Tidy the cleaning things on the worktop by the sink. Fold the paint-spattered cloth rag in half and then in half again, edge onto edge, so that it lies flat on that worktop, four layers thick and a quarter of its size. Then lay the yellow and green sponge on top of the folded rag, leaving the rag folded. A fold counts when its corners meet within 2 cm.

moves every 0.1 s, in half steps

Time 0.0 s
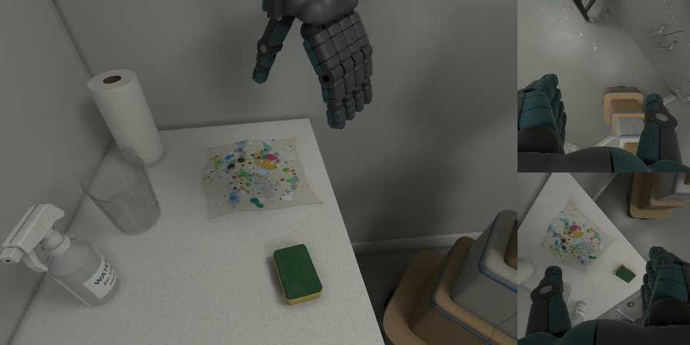C544 R514558361500600500575500433156t500404681i543593684m514593684r486593684l457593684e561497431 L620608181500600500425500566156t500597680i543407683m514407683r486407683l457407683e681550238

R508496503 L504496503
R498502502500480500500t500506500i500494500m500494500r500494500l500494500
R488514498500450500500t500511500i500489500m500489500r500489500l500489500
R483524495500430500500t500511500i500489500m500489500r500489500l500489500 L504498501
R479526492500426502500t500510499i500489500m500489500r500489500l500489500
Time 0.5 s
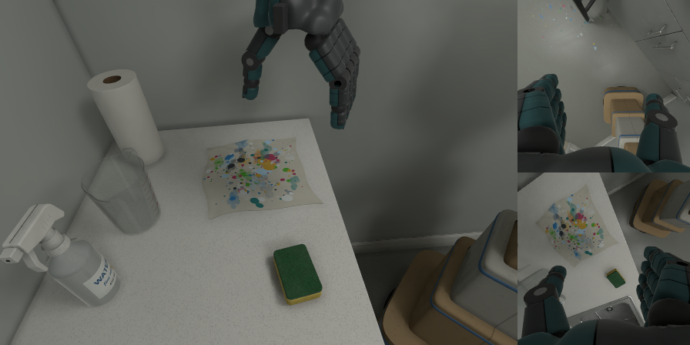C544 R510563360501600500594499467143t500414681i543582684m514582684r486582684l457582684e560507428 L620608181501600500425500566156t500597680i543407683m514407683r486407683l457407683e680550238

R479524492500426502500t500509499i500489500m500489500r500489500l500489500
R481524492500426502500t500510499i500489499m500489499r500489499l500489499
R481524492500424502500t500510499i500490499m500490499r500490499l500490499
R481526492500424502500t500510500i500489500m500489500r500489500l500489500
R483528495500426502500t500511500i500488500m500488500r500488500l500488500
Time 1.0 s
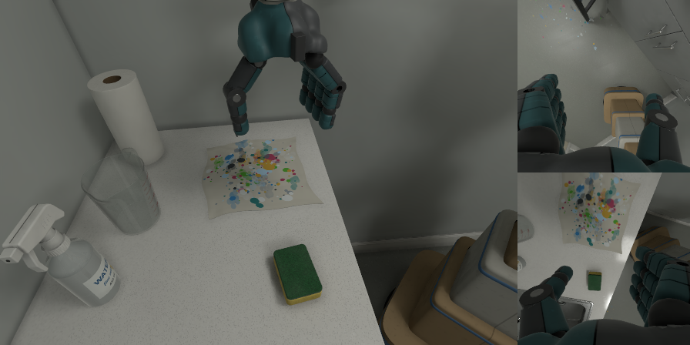C544 R504570357501600500593500536114t500427681i543566684m514566684r486566684l457566684e557520421 L620608181500600500425500566156t500597680i543407683m514407683r486407683l457407683e681550238

R484528497500426502500t500511500i500488500m500488500r500488500l500488500
R488530500500426502500t500511500i500488500m500488500r500488500l500488500
R492532501500426502500t500511500i500488500m500488500r500488500l500488500
R495534503500426502500t500511500i500488500m500488500r500488500l500488500
R497534506500426502500t500511500i500488500m500488500r500488500l500488500
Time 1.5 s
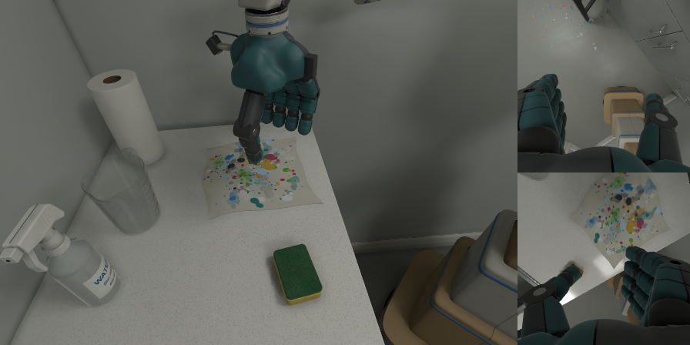C544 R500580357500600500547500588082t500441681i543548684m514548684r486548684l457548684e558528416 L620608181501600500425500566156t500597680i543407683m514407683r486407683l457407683e681550238

R499536508500426502500t500511500i500488500m500488500r500488500l500488500
R501538508500426500500t500511500i500488500m500488500r500488500l500488500
R501538508500426500500t500512500i500488500m500488500r500488500l500488500
R501536506498426500500t500512500i500490500m500490500r500490500l500490500
R501536508498426502500t500512500i500495500m500495500r500495500l500495500
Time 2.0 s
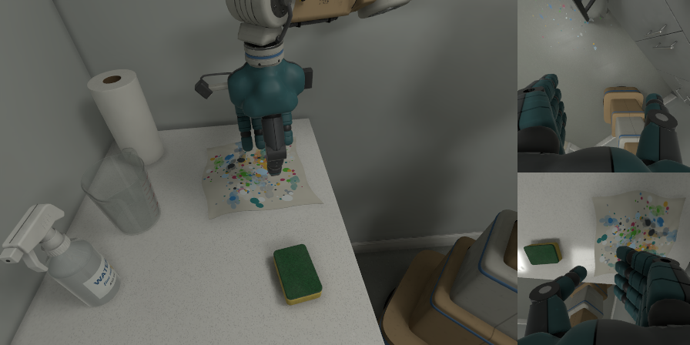C544 R499591359501600500479500598051t500455681i543532684m514532684r486532684l457532684e560534415 L620608181501600500425500566156t500597680i543407683m514407683r486407683l457407683e681550238

R503536509500426502500t500512500i500496500m500496500r500496500l500496500
R506536513500426502500t500501500i500499500m500499500r500499500l500499500
R506534513500426502500t500508498i500495499m500495499r500495499l500495499
R508534514500426500500t500504500i500499500m500499500r500499500l500499500
R508534514500426500500t500506500
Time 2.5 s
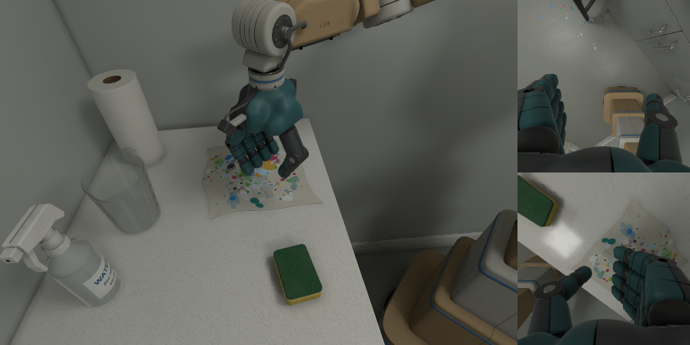C544 R500602362501600500421500561039t500464680i543528683m514528683r486528683l457528683e563539416 L620608181501600500425500566156t500597680i543407683m514407683r486407683l457407683e681550238

R509534516498424500500t500501500
R511534516498424502500t500510497i500497499m500497499r500497499l500497499
R511534518500426502500t500502500i500501500m500501500r500501500l500501500
R511534516500426502500
R508524512500444500500t500499501
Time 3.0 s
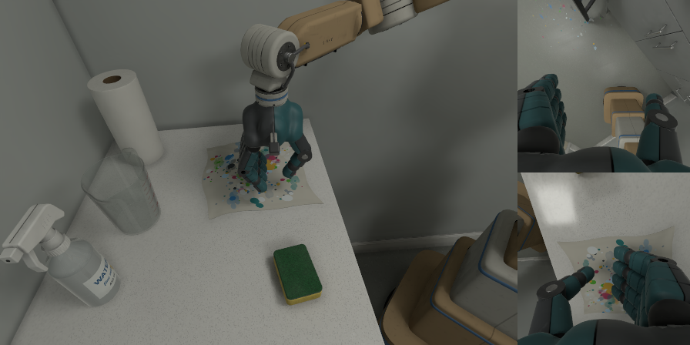C544 R502613366500600500400500496035t500468680i543529683m514529683r486529683l457529683e567543419 L620608181500600500425500566156t500597680i543407683m514407683r486407683l457407683e681550238

R505508505
R504496501500496500500
R504494501
hold
R504512503
R504538503502500502500
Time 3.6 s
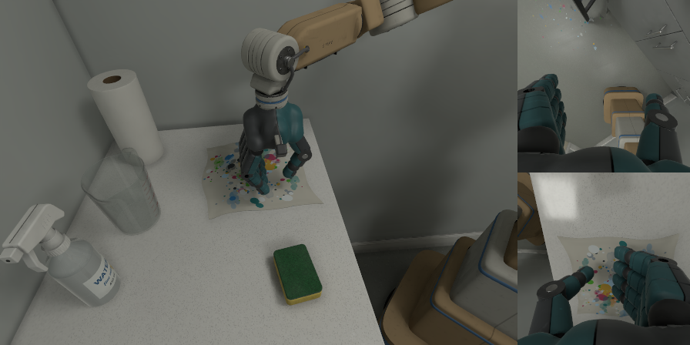C544 R502614366500600500400500491036t500467680i543529683m514529683r486529683l457529683e568545418 L620608181501600500425500566156t500597680i543407683m514407683r486407683l457407683e681550238

R504548501
R502540498
R502522498
hold
R506504503
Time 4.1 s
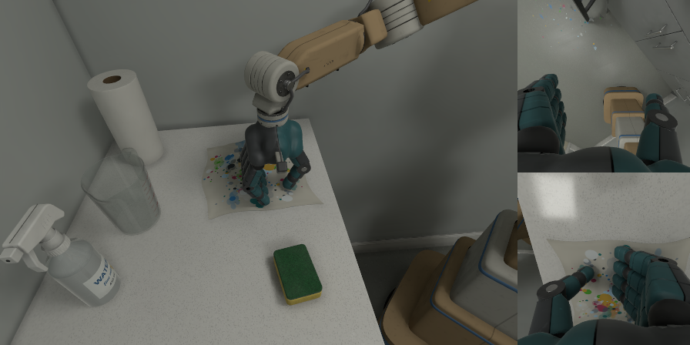C544 R501623366500600500400500491035t500468680i543529683m514529683r486529683l457529683e569550415 L620608181500600500425500566156t500597680i543407683m514407683r486407683l457407683e680550238

hold
hold
R515504484500504500500
R533504455500510500500
R547504433500514500500
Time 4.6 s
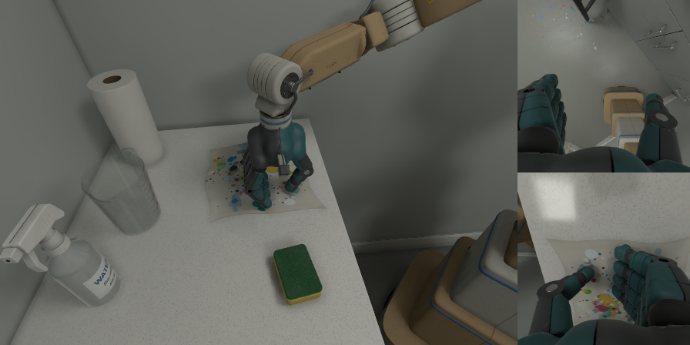C544 R504623362500600500400500494035t500468680i543529683m514529683r486529683l457529683e570551414 L620608181501600500425500566156t500597680i543407683m514407683r486407683l457407683e680550238

R550504426502516500500t500499501
R539504444500512500500t500498501
R521504473500506500500
hold
Rt500497501
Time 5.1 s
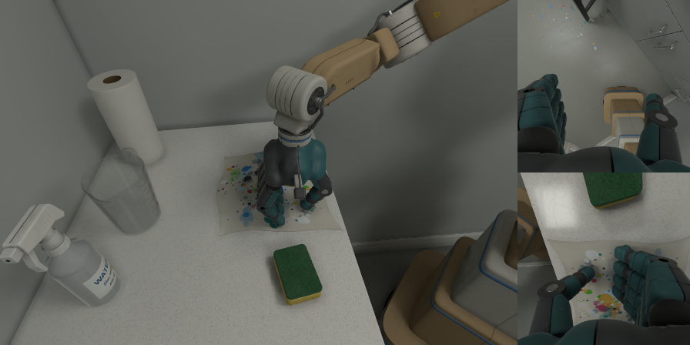C544 R511623351499600500400499502035t500469680i543529683m514529683r486529683l457529683e572557408 L620608181500600500425500566156t500597680i543407683m514407683r486407683l457407683e680550238

Rt500498501
R501492506t500503500i500496500m500496500r500495500l500495500
R498470510
R483456525t500501500i500499500m500499500r500499500l500499500
R468456543t500511497i500496499m500496499r500496499l500496499
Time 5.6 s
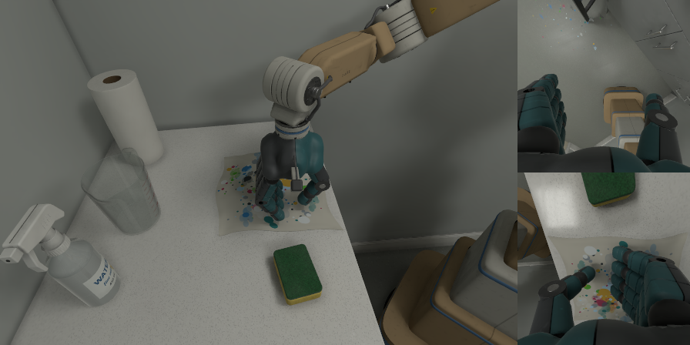C544 R509618353499600500400499502030t500470680i543526683m514526683r486526683l457526683e570554410 L620608181501600500425500566156t500597680i543407683m514407683r486407683l457407683e680550238

R452466560t500502500i500499500m500499500r500499500l500499500
R442470571t500507498i500497499m500497499r500497499l500497499
R436478574500502500500t500513496i500494499m500494499r500494499l500494499
R436486574t500502500i500499500m500499500r500499500l500499500
R438496572500502502500t500506499i500498500m500498500r500498500l500498500
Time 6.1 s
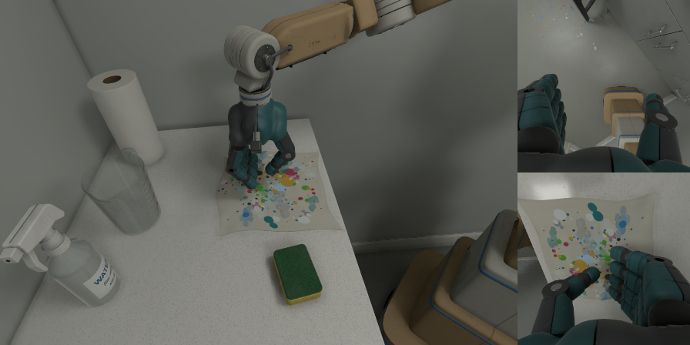C544 R494613369501600500400501503017t500479678i543522682m514522682r486522682l457522682e564542415 L620608181501600500425500566156t500597680i543407683m514407683r486407683l457407683e681550238

R438504572t500492503i500503501m500503501r500503501l500503501
R438510574500502502500
R436510574501504504500t500493502
R455508555501502504500
R484502523
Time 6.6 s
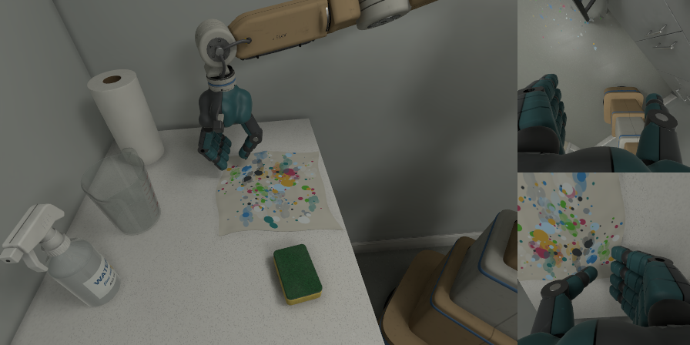C544 R475616390501600499400501505024t500474680i543524683m514524683r486524683l457524683e557536406 L620608181501600500425500566156t500597680i543407683m514407683r486407683l457407683e681550238

hold
hold
R508498501
R507512507
R506528513502502500500
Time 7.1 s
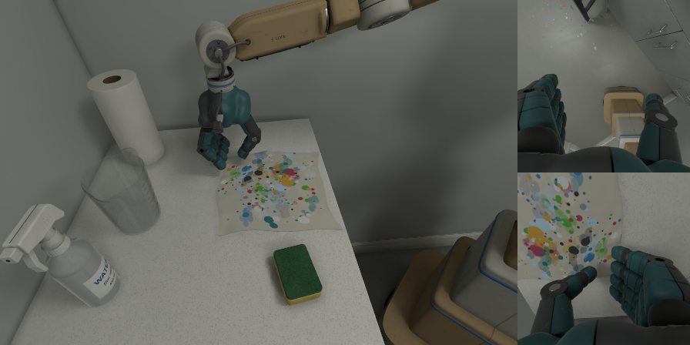C544 R475618391500600500400500505025t500473680i543524683m514524683r486524683l457524683e557537406 L620608181500600500425500566156t500597680i543407683m514407683r486407683l457407683e681550238

R504530511
R506522503
R508508499
hold
R508500501
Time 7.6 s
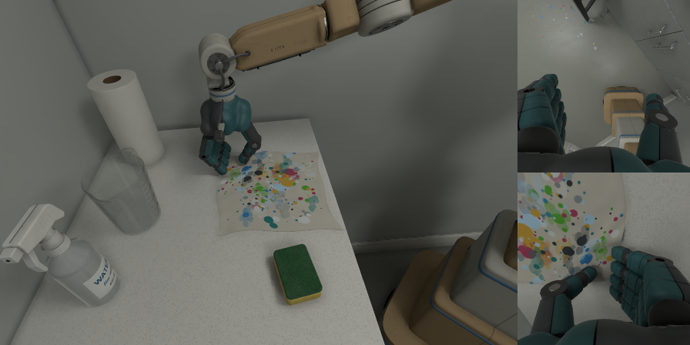C544 R475623392500600501400500505025t500473680i543524683m514524683r486524683l457524683e557538402 L620608181500600500425500566156t500597680i543407683m514407683r486407683l457407683e681550238

hold
Rt500499501
Rt500501500i500498500m500498500r500498500l500498500
Rt500504500i500496500m500496500r500496500l500496500
hold
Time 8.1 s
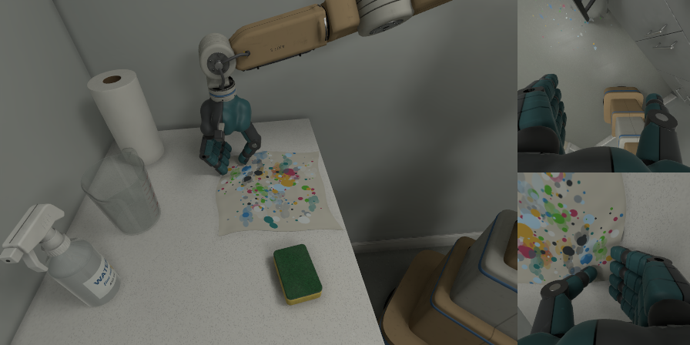C544 R475623392500600501400500505021t500474680i543522683m514522683r486522683l457522683e556538402 L620608181501600500425500566156t500597680i543407683m514407683r486407683l457407683e680550238

Ri500496500m500496500r500496500l500496500
Rt500504500i500496500m500496500r500496500l500496500
Ri500496500m500496500r500496500l500496500
Rt500504500i500496500m500496500r500496500l500496500
Rt500503501i500496501m500496501r500496501l500496501
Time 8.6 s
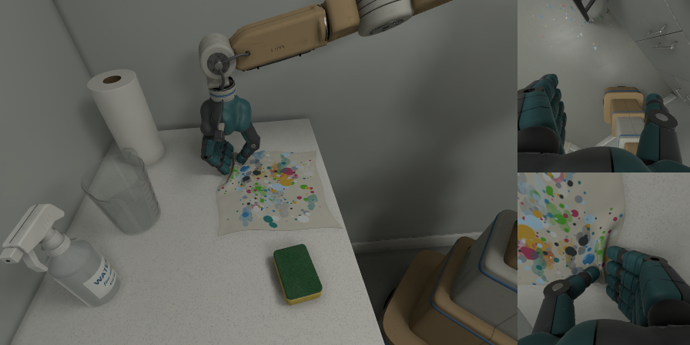C544 R475623392500600501400500505011t500479680i543516683m514516683r486516683l457516683e556538402 L620608181501600500425500566156t500597680i543407683m514407683r486407683l457407683e680550238

Rt500503501i500496501m500496501r500496501l500496501
Rt500503500i500496500m500496500r500496500l500496500
Rt500504500i500495500m500495500r500495500l500495500
Rt500505500i500495500m500495500r500495500l500495500
Ri500495500m500495500r500495500l500495500
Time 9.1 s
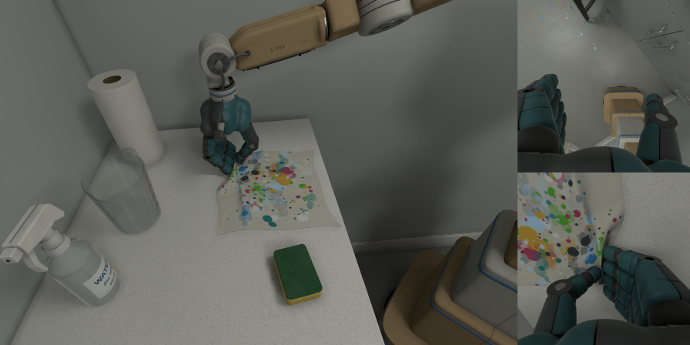C544 R475623392500600501400500505000t500483680i543509684m514509684r486509684l457509684e556538402 L620608181501600500425500566156t500597680i543407683m514407683r486407683l457407683e680550238

Rt500504500i500495500m500495500r500495500l500495500
Rt500504500i500495500m500495500r500495500l500495500
Rt500504500
Rt500503499i500499499m500499499r500499499l500499499
Rt500508497i500496498m500496498r500496498l500496498
Rt500513494i500494497m500494497r500494497l500494497
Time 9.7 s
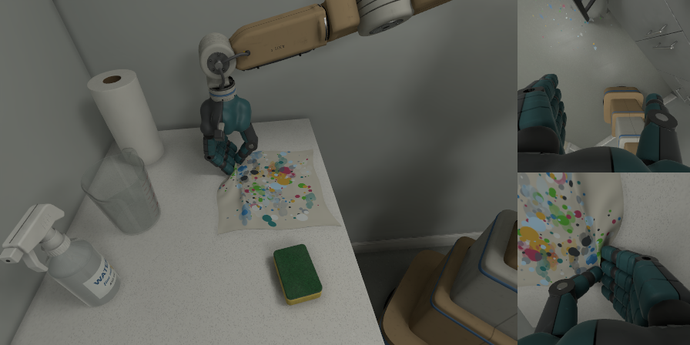C544 R475623392500600501400500505000t500485680i543506684m514506684r486506684l457506684e556538402 L620608181501600500425500566156t500597680i543407683m514407683r486407683l457407683e680550238

Rt500513494
hold
Rt500513495
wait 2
R518486499502500498500
R531472499503500496500
R534460502503500496500
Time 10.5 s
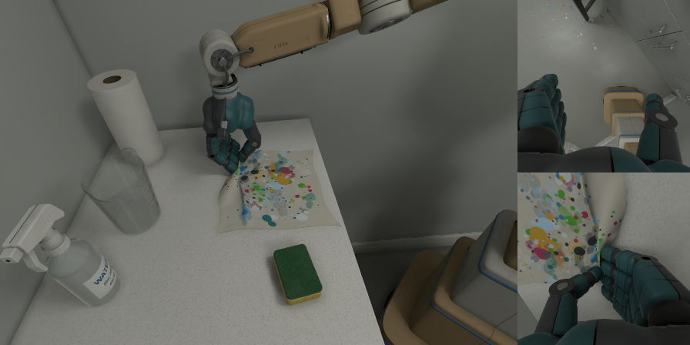C544 R477621392501600502400501505000t500486680i543506683m514506684r486506684l457506683e558539406 L620608181501600500425500566156t500597680i543407683m514407683r486407683l457407683e680550238

R538458503501500496500
R540458501503498494500
R545458500505498493500
R547456498506498491500
R551458499506498491500
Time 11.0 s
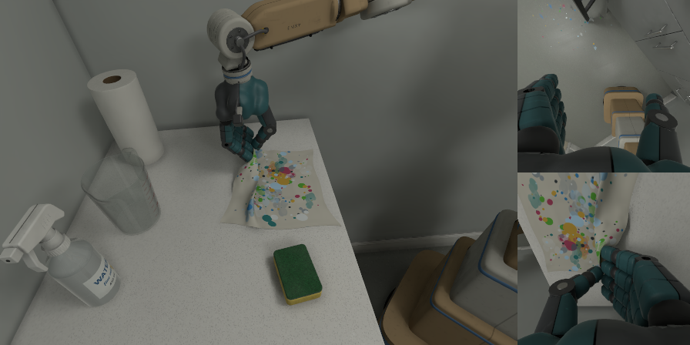C544 R488610391506600506400506504000t500486680i543506683m514506684r486506684l457506683e562536418 L620608181501600500425500566156t500597680i543407683m514407683r486407683l457407683e681550237

R555462500506498491500
R557468500506498491500
R557472502508496491500
R555476502508496491500
R536484501
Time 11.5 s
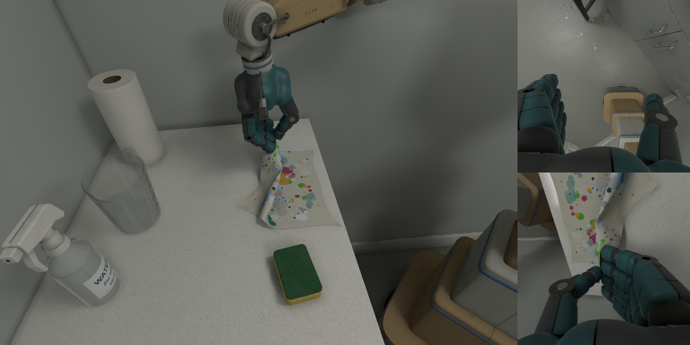C544 R502604391512598513401512501000t500486680i543506683m514506684r486506684l457506683e565531426 L620608181501600500425500566156t500597680i543407683m514407683r486407683l457407683e681550238

R516492501501500496500
hold
hold
R506494501500500498500
R506494501
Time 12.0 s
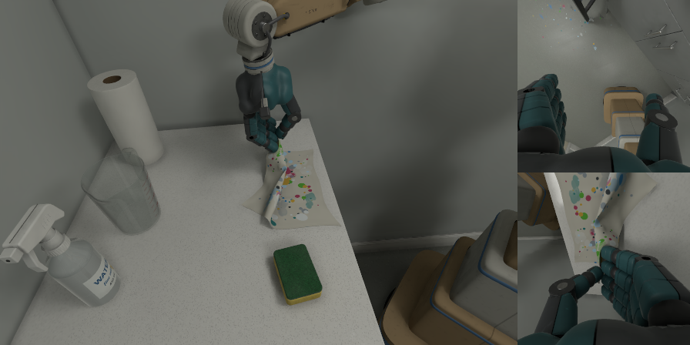C544 R502604391514598513401514502000t500486680i543506683m514506684r486506684l457506683e565531426 L620608181501600500425500566156t500597680i543407683m514407683r486407683l457407683e680550238

hold
hold
hold
R522510504501498496500
R541524509501496492500
R547532511502494490500
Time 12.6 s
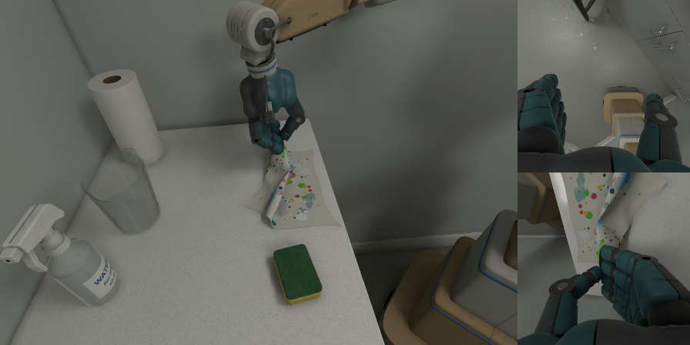C544 R506607392517598514401517500000t500486680i543506683m514506684r486506684l457506683e566533427 L620608181501600500425500566156t500597680i543407683m514407683r486407683l457407683e681550238

R543532512502494490500
R537534509502496488500
R531534506500498490500
R524532504499498494500
R517528505
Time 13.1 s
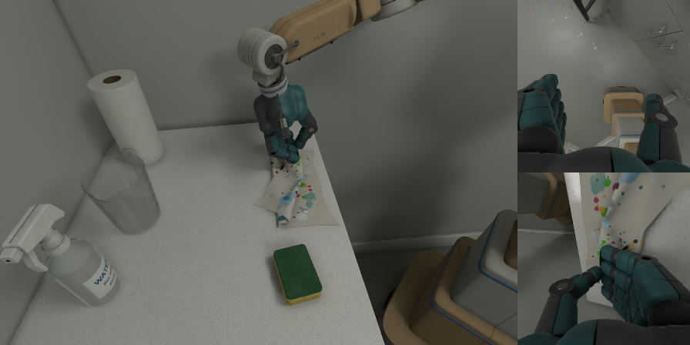C544 R515617394525596515403526497000t500486680i543506683m514506684r486506684l457506683e570540426 L620608181501600500425500566156t500597680i543407683m514407683r486407683l457407683e680550238

R511514504
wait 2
R504496501
R504496501
hold
R504494501
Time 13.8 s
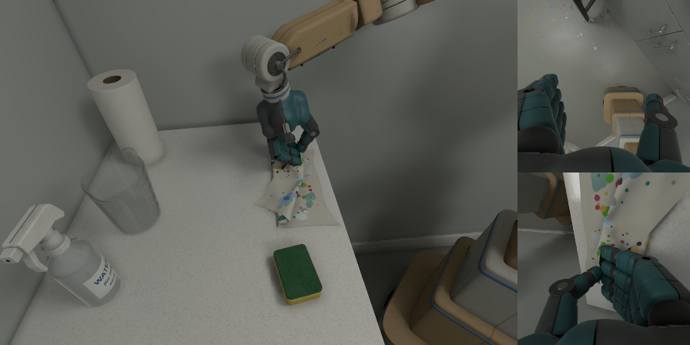C544 R516619394525596515403526496000t500486680i543506683m514506684r486506684l457506683e571541426 L620608181501600500425500566156t500597680i543407683m514407683r486407683l457407683e680550238

R506492501
R506492501
hold
hold
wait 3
R504490501
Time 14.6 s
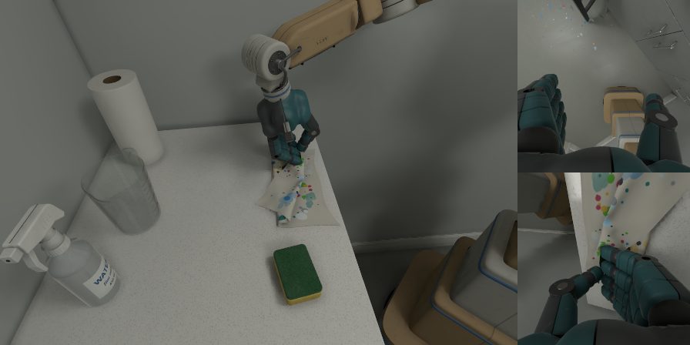C544 R516619394525596515403526496000t500486680i543506684m514506684r486506684l457506683e571541427 L620608181501600500425500566156t500597680i543407683m514407683r486407683l457407683e680550238

R504486501t500512495
R504488501t500506497i500500499m500500499r500500499l500500499
Rt500495499i500510500m500510500r500510500l500511500
Rt500488500i500517500m500517500r500517500l500517500
Rt500485501m500516500r500516500
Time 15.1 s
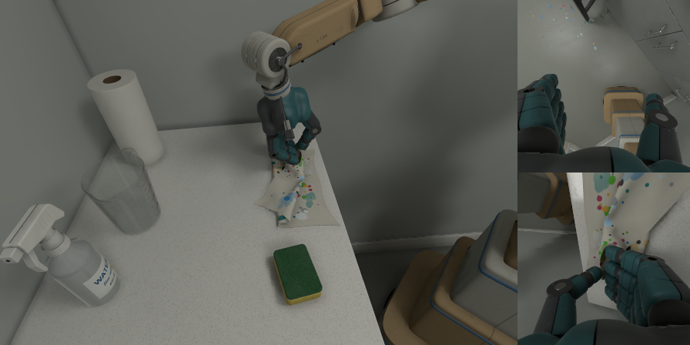C544 R516618394525596515403526496010t500481679i543517684m514517684r486517684l457517684e571540427 L620608181501600500425500566156t500597680i543407683m514407683r486407683l457407683e680550238

Rt500489501i500511500m500511500r500511500l500511500
Ri500505500l500505500
hold
hold
hold
R504476501
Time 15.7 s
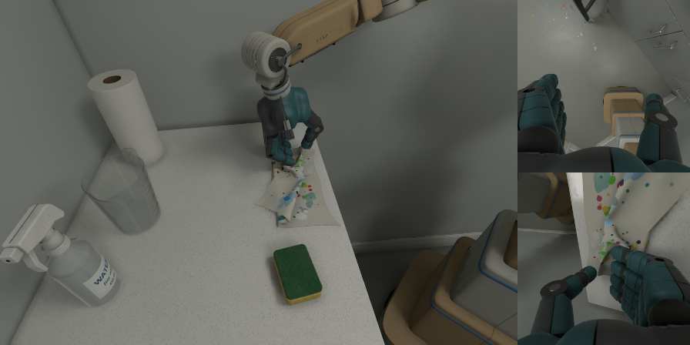C544 R516618394525596515403526496026t500473680i543524684m514524684r486524684l457524684e571540427 L620608181501600500425500566156t500597680i543407683m514407683r486407683l457407683e680550238

R504460499500502502500
R499458486499508506500
R494472468499516508500
R487480451496522511500
R484488442493526515500
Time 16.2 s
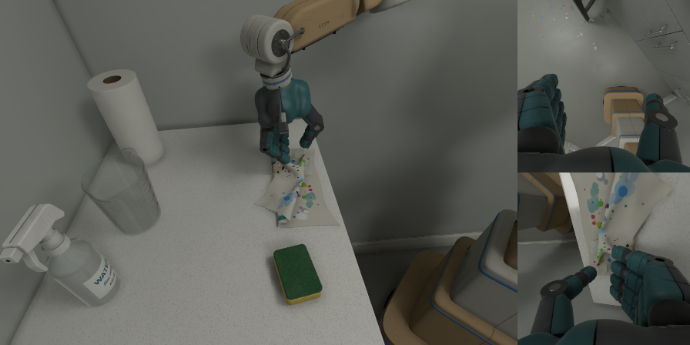C544 R514610386520598511402519509026t500473680i543524684m514524684r486524684l457524684e569536428 L620608181501600500425500566156t500597680i543407683m514407683r486407683l457407683e680550238

R482490440493528515500
R482494442495528515500
R477502439495528515500
R475510438497526514500
R471512438497524514500
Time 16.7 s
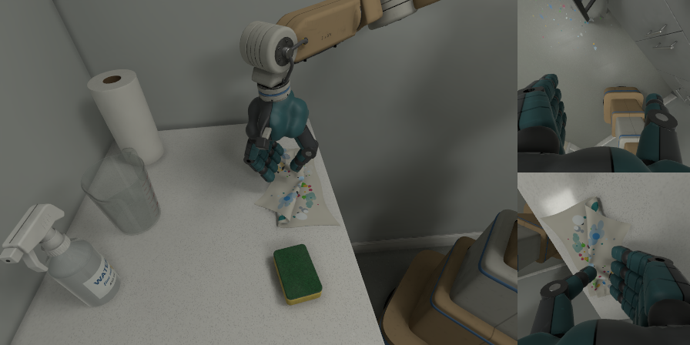C544 R507611371510599504405508531026t500473680i543524684m514524684r486524684l457524684e567542421 L620608181501600500425500566156t500597680i543407683m514407683r486407683l457407683e680550238

R471514438497524514500
R473514438497526514500
R474512442497524514500
R484506465498514510500
R498500489
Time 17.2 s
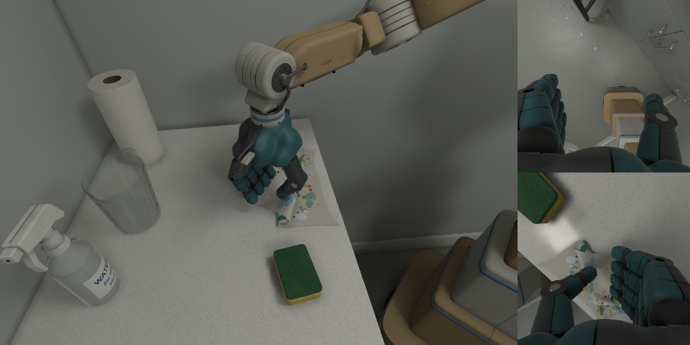C544 R499615356500600501413500550026t500473680i543524684m514524684r486524684l457524684e566550408 L620608181501600500425500566156t500597680i543407683m514407683r486407683l457407683e681550238

hold
hold
R504494503500500500500
hold
R502500498495496493500
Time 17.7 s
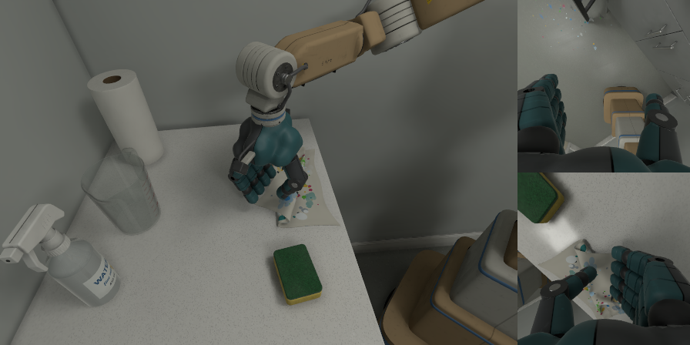C544 R499615356500600501413500550026t500473680i543524684m514524684r486524684l457524684e566550408 L620608181501600500425500566156t500597680i543407683m514407683r486407683l457407683e681550238

R501510496489492482500
R496516497485490473500
R496516501485490471500
R499514504487492479500
R504514501
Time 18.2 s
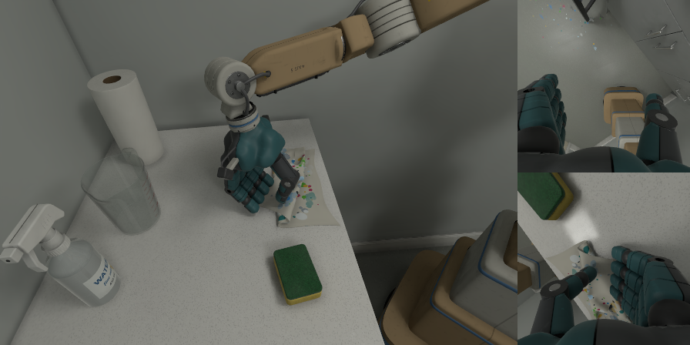C544 R498621356522597490412525541026t500473680i543524684m514524684r486524684l457524684e560547398 L620608181501600500425500566156t500597680i543407683m514407683r486407683l457407683e681550238

R506510501
hold
R501500504500500500500
R491500504
R485500505
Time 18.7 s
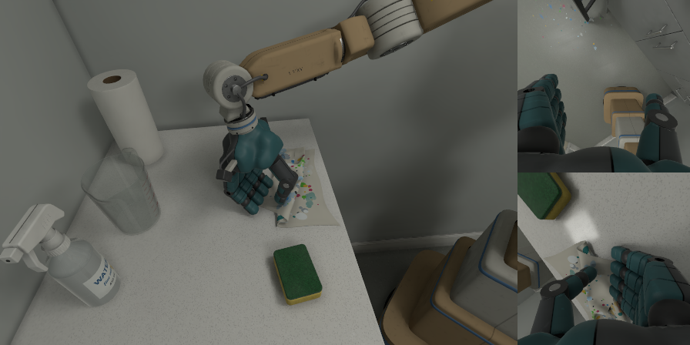C544 R497622356523597490412525540025t500473680i543524683m514524683r486524683l457524683e559546395 L620608181500600500425500566156t500597680i543407683m514407683r486407683l457407683e681550238

R483500505501500504500
R491500504506500511500
R502502502511502520500m500502501r500502501l500502501
R508504499511502526500
R510506500513500529500
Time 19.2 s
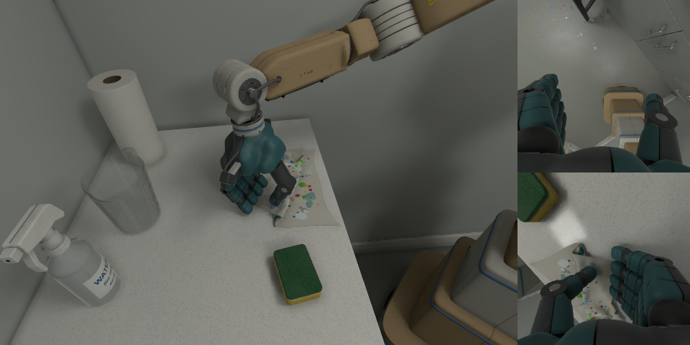C544 R495622356507600497409508542025t500473680i543524683m514524683r486524683l457524683e562549399 L620608181501600500425500566156t500597680i543407683m514407683r486407683l457407683e681550238

R510506500510500522500m500502501r500502501
Rm500502501
hold
Rm500501500r500501500
Rt500499501m500501500r500500499l500500499
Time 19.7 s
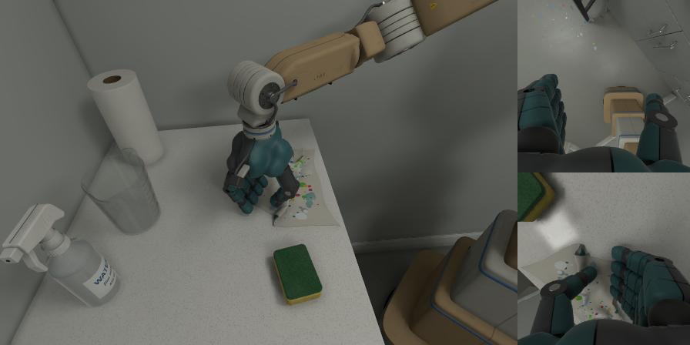C544 R495623356501600500409501542025t500473680i543524684m514524684r486524684l457524684e565552402 L620608181501600500425500566156t500597680i543407683m514407683r486407683l457407683e680550238

Rt500504501i500494500m500494500r500494500l500494500
Ri500495500m500495500r500495500l500495500
Ri500495500m500495500r500495500l500495500
Rt500505500i500495500m500495500r500495500l500495500
Rt500505500i500495500m500495500r500495500l500495500
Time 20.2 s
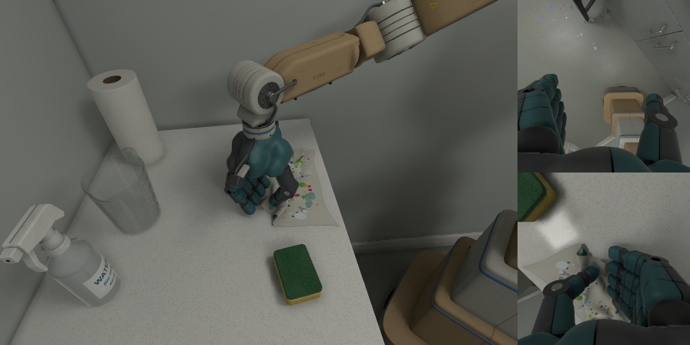C544 R495623356501600499409501542015t500477680i543518684m514518684r486518684l457518684e565552402 L620608181500600500425500566156t500597680i543407683m514407683r486407683l457407683e680550238

Rt500505500i500495500m500495500r500495500l500495500
Rt500505500i500495500m500495500r500495500l500495500
Rt500504500i500495500m500495500r500495500l500495500
Rt500504500i500495500m500495500r500495500l500495500
Rt500504501i500495500m500495500r500495500l500495500
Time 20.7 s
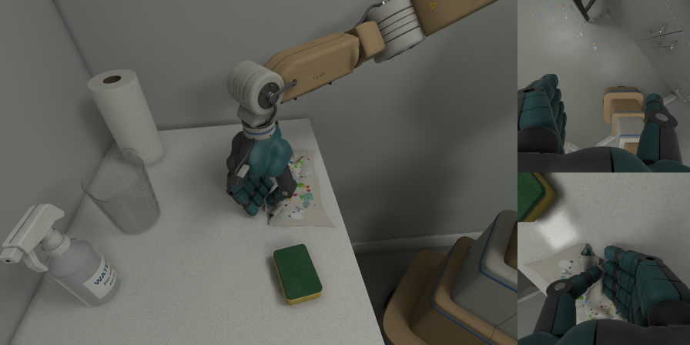C544 R495623356501600499409501542002t500483680i543511684m514511684r486511684l457511684e565552402 L620608181501600500425500566156t500597680i543407683m514407683r486407683l457407683e680550238

Ri500495500m500495500r500495500l500495500
Rt500504501i500495500m500495500r500495500l500495500
Rt500504500i500495500m500495500r500495500l500495500
Rt500502499i500499499m500499499r500499499l500499499
Rt500508497i500496498m500496498r500496498l500496498
Rt500513494i500494497m500494497r500494497l500494497
Rt500514495
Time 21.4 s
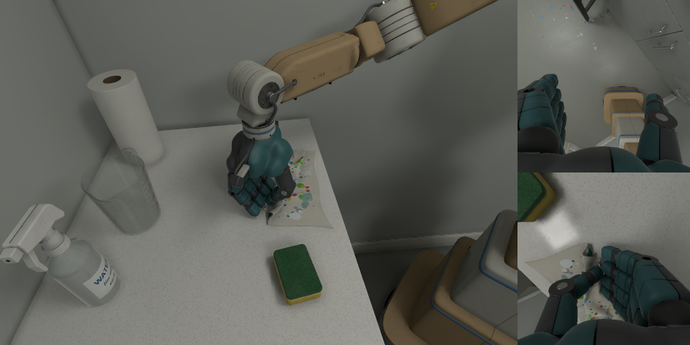C544 R495623356501600499409501542000t500486680i543506683m514506683r486506683l457506683e565552402 L620608181501600500425500566156t500597680i543407683m514407683r486407683l457407683e680550238

Rt500513495
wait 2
R506486501
R509468497502498502500
R512454492
R514448490500498500500
R518448489500498500500
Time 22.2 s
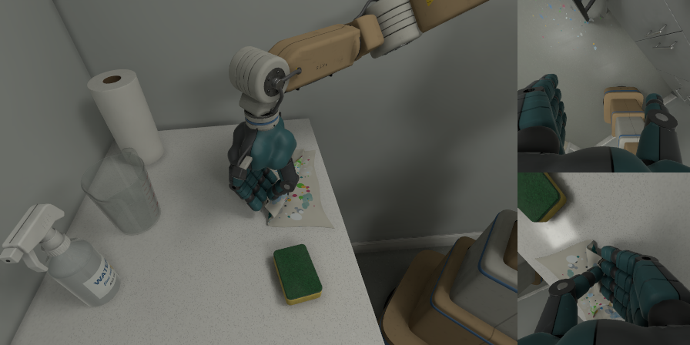C544 R497616355500600500409500541000t500486680i543506683m514506683r486506683l457506683e564549405 L620608181501600500425500566156t500597680i543407683m514407683r486407683l457407683e681550238

R523450486
R525456484
R527464485
R518478491
hold
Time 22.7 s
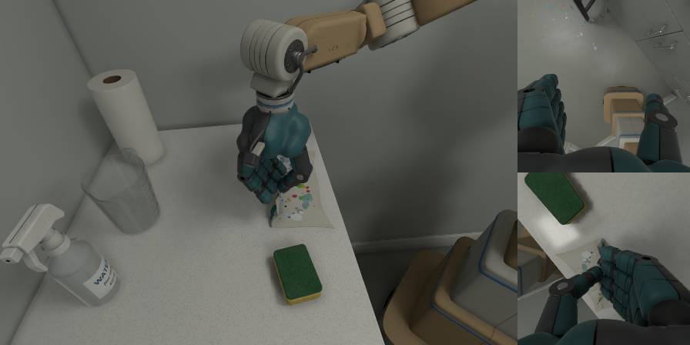C544 R502606351499600500408499540000t500486680i543506683m514506683r486506683l457506683e564547408 L620608181501600500425500566156t500597680i543407683m514407683r486407683l457407683e680550238

R504494501
hold
hold
hold
R519496495
R534496492500498500500
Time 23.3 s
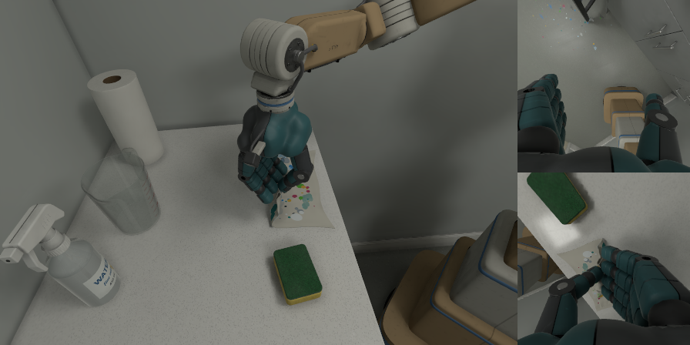C544 R503605350500600500408500540000t500486680i543506683m514506683r486506683l457506683e564547408 L620608181501600500425500566156t500597680i543407683m514407683r486407683l457407683e681550238

R543496489
R540496491500498500500
R525496494
hold
R502498500
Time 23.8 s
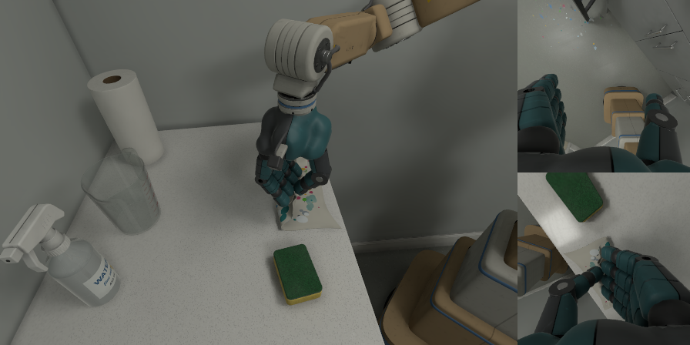C544 R510605348500600500408500539000t500486680i543506683m514506683r486506683l457506683e566549410 L620608181501600500425500566156t500597680i543407683m514407683r486407683l457407683e681550238

hold
R504496501
hold
hold
hold
